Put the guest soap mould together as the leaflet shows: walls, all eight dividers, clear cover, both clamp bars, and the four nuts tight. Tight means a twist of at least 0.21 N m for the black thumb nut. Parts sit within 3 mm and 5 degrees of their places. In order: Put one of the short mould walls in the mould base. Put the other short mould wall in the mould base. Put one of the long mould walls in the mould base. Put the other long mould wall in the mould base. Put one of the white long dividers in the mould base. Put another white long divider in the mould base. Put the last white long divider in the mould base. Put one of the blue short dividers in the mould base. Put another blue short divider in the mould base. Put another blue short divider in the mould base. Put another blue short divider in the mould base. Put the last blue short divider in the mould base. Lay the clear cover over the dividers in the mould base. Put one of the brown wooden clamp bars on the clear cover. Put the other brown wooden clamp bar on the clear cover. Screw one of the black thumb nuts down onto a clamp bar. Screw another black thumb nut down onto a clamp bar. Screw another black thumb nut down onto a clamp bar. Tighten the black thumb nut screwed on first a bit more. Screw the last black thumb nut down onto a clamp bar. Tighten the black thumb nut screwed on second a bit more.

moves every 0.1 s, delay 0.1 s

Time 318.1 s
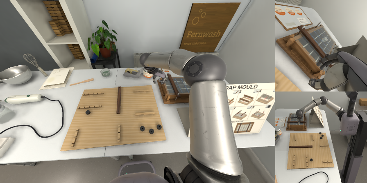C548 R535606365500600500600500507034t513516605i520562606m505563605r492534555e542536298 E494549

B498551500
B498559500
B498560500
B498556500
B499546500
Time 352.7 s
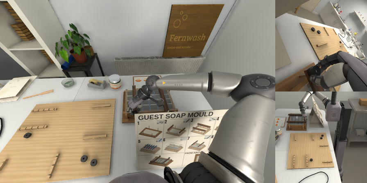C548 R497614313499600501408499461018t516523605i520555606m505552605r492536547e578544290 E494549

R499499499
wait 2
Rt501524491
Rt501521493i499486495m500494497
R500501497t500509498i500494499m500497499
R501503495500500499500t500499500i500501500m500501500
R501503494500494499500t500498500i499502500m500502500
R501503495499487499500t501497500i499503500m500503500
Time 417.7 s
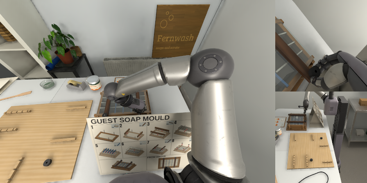C548 R502609312501600499600499505019t513521604i521555605m505551605r492536547e541530295 E494549

R502507495
R500507498
hold
R499502499
hold
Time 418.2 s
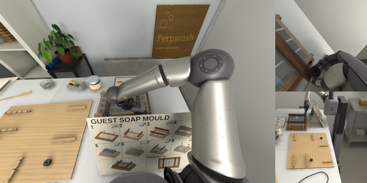C548 R503612310501600499600499505019t513521604i521555605m505550605r492536547e542531295 E494549

Rt502510498i498492498
Rt502511497
Rt502513496i498491497m500497498
R499502500t502518495i498488496m500495498
R499504501t502518495
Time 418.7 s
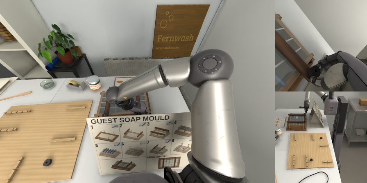C548 R503612310501600499600499505018t513522604i520555606m505550605r492536547e541531295 E494549

R498506501t502519495i498486496m500494498
R498505502500501500500
R498504501500507500500t502515495i499488496m500495498
R498502502501516500500t502517495i498486496m500494497
R498501502500528500500t503520493i498485495m500493496
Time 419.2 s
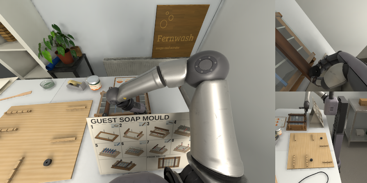C548 R503614311501600499600499503018t512523604i520555606m505550605r492536547e540532297 E494549

R498501502500538500500t504522493m500492496
R499501502500550501500m500491496
R499501502500560500500
R500501502500566500500t506522493
R500501501500569500500
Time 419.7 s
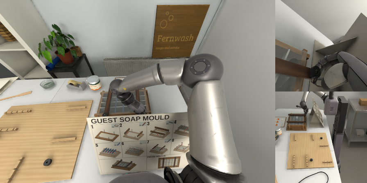C548 R503614311500600499585499448017t510523604i520554605m505551605r492536547e541535299 E494549

R500501501500569500500e537512503
R501501501500569500500e553523503
R502501501500569500500t508522492e563530500
R503501500500569500500e566528492
R503501500499570500500e563521483
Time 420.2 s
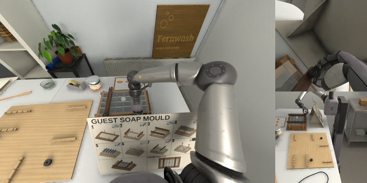C548 R503614311499600500502500400017t510522604i520553605m505550604r492536547e557542300 E494549

R503501499499568500500
R503501498499562501500
R503500497500553500500
R503500497499541500500t509523492
R502500496499531500500
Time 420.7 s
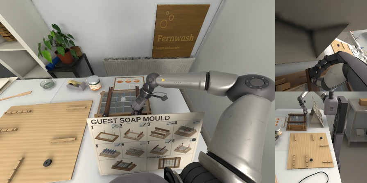C548 R503614311499600500425499434017t510522604i520553605m505550605r492536547e579546291 E494549

R502500496499518500500
R502500495500509500500
hold
hold
hold
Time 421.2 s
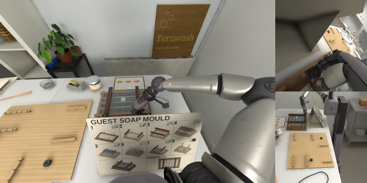C548 R503614311499600500407499464017t511522604i520554605m505550605r492536547e583543286 E494549

R500499498500500500500t510523492i497485495
hold
hold
hold
hold
